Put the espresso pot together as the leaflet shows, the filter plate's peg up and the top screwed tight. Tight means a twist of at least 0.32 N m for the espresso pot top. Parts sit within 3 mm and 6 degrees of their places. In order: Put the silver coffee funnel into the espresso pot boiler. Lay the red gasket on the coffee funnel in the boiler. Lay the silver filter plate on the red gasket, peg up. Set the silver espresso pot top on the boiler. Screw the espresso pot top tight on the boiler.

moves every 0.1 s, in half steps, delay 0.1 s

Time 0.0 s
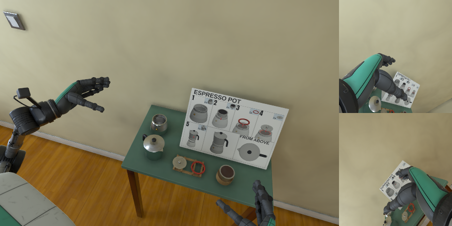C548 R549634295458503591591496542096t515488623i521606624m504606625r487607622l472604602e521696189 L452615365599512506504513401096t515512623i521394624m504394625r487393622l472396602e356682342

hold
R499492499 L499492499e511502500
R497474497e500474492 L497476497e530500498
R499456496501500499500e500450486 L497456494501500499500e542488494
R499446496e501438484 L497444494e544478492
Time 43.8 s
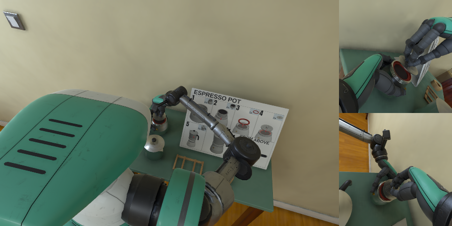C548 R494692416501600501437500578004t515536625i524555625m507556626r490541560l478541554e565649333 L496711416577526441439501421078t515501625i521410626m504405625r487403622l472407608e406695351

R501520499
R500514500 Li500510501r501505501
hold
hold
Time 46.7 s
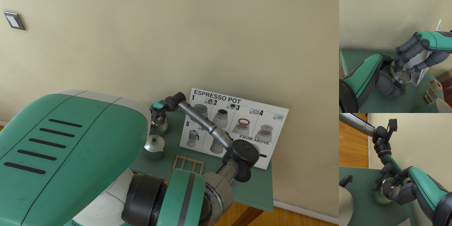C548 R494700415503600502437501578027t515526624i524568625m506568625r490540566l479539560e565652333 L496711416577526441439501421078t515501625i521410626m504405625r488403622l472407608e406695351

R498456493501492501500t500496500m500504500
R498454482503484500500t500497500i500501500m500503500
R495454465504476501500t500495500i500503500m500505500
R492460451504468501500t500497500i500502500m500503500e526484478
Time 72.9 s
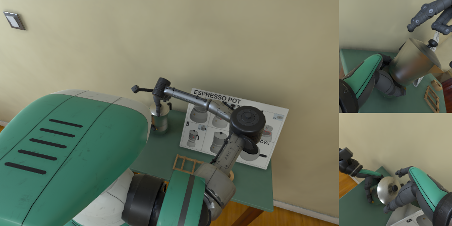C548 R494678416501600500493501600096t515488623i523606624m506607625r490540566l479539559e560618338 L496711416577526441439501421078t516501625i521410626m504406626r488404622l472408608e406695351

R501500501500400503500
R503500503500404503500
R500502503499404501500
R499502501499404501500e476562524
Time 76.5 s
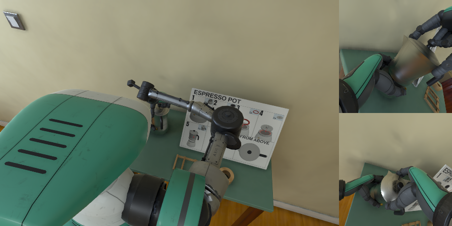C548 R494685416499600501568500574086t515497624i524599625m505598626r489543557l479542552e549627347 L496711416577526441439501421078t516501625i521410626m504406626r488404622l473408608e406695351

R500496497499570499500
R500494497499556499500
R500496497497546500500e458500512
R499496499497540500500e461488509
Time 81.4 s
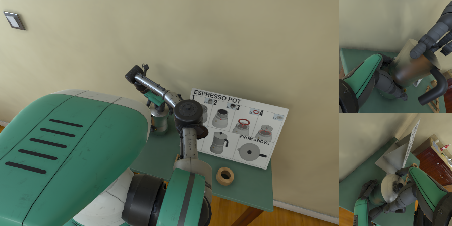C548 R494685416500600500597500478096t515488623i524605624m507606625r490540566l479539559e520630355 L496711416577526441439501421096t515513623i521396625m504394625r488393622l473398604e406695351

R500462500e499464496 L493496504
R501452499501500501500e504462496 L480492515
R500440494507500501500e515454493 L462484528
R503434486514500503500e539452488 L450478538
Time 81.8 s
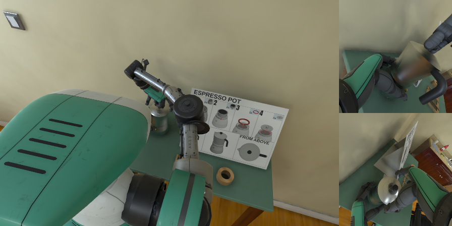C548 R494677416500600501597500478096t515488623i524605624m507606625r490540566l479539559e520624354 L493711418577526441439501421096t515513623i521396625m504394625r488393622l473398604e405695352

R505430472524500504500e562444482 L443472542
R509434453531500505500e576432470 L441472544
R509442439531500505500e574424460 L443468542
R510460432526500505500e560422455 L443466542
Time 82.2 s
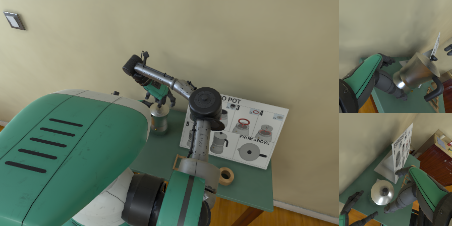C548 R495664410497598519597507479096t515488623i524605624m507606625r490540566l479539559e531613351 L482706426577526441439500421096t515513623i521396625m504394625r488393622l473398604e402691356

R509476439518500504500e544434457 L448466536
R508490455511500503500e526452467 L460472530
R505496472504500501500e512474481 L475482520
L487490510
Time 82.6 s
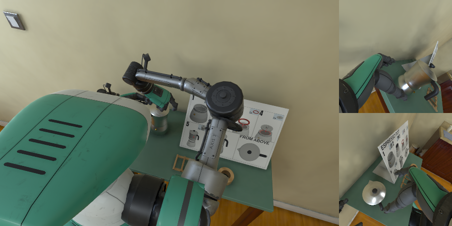C548 R497660399495595531597511480096t515488623i524605624m507606625r490540566l479539559e541599342 L473700433577526441439501421096t515513623i521396625m504394625r488393622l473398604e399686362

hold
R500500500500500500500
hold
hold
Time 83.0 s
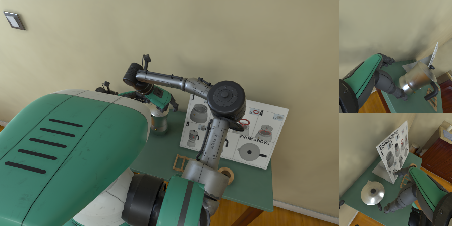C548 R497660398495595531597512480096t515488623i524605624m507606625r490540566l479539559e542598341 L472699434577526441439500421096t515513623i521396625m504394625r488393622l473398604e399685363

hold
hold
hold
hold
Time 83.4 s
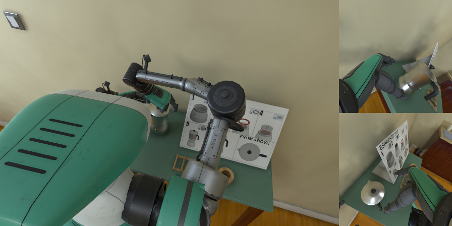C548 R497660399495595531597512480096t515488623i524605624m507606625r490540566l479539559e542598341 L472699434577526441439500421096t515513623i521396625m504394625r488393622l473398604e399685363

hold
hold
hold
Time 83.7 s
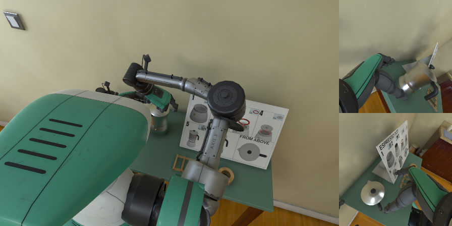C548 R497660398495595531597512480096t515488623i524605624m507606625r490540566l479539559e542598341 L472699434577526441439500421096t515513623i521396625m504394625r488393622l473398604e399685363

hold
hold
hold
hold
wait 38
done
